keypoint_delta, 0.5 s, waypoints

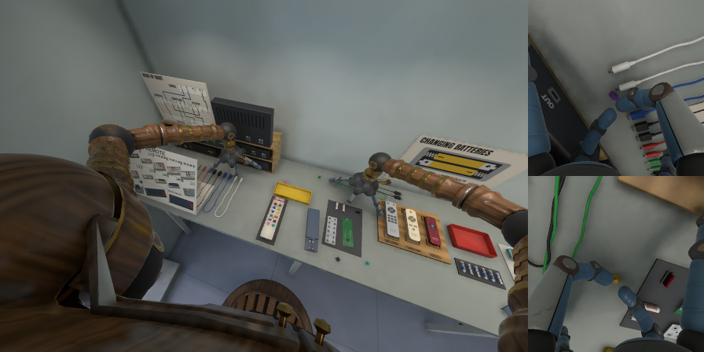R 481 821 496, 0 100 0, -72 0 -69, 17, tips 0 -19 163, 144 0 159, 0 18 163, -146 0 158. L -172 797 664, 0 100 -1, 8 -1 -100, 7, tips 0 13 163, 146 0 157, 0 -13 163, -144 0 159. Base. Head 20 52. Camera 838, 0 79 62, 100 0 0

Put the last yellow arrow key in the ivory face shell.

R501507500494500497501499503t500503500i502500499m500498500r500500500 L500500499500501507501501498t500499500i499500500m500500500r498500498 B500500500 E499500
